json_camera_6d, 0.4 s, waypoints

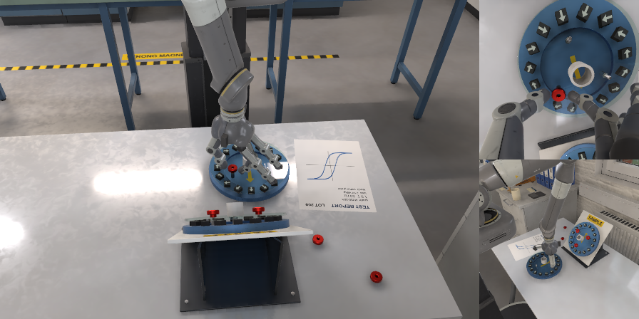R -19 16 1152, 0 73 68, 94 24 -25, 33, tips 0 -29 176, 30 124 157, 0 27 178, -30 125 157. Base. Camera 1600, 1 -73 -69
{"arm": {"position": [-0.019, 0.016, 1.152], "rotation": [0.344, -0.640, 0.687, 0.939, 0.239, -0.248], "gripper": 0.033, "thumb": [0.000, -0.029, 0.176], "index": [0.030, 0.124, 0.157], "middle": [0.000, 0.027, 0.178], "ring": [-0.030, 0.125, 0.157]}, "base": [0.000, 0.000, 0.000]}

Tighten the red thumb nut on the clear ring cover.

{"arm": {"position": [-0.020, 0.016, 1.152], "rotation": [0.181, -0.670, 0.720, 0.983, 0.128, -0.128], "gripper": 0.033, "thumb": [0.000, -0.029, 0.176], "index": [0.030, 0.124, 0.157], "middle": [0.000, 0.027, 0.178], "ring": [-0.030, 0.124, 0.157]}, "base": [0.000, 0.000, 0.000]}
